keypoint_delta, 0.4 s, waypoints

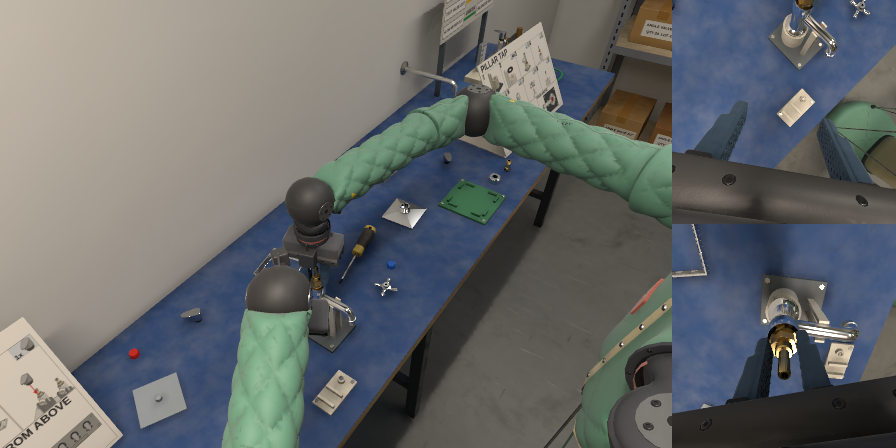R -66 802 697, 0 100 0, 95 0 -30, 25. L -85 712 507, 3 91 42, 100 0 -7, 70. Base. Camera 965, -2 68 73, 100 3 0

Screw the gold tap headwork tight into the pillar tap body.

R499500500513499513488499486 L500500500
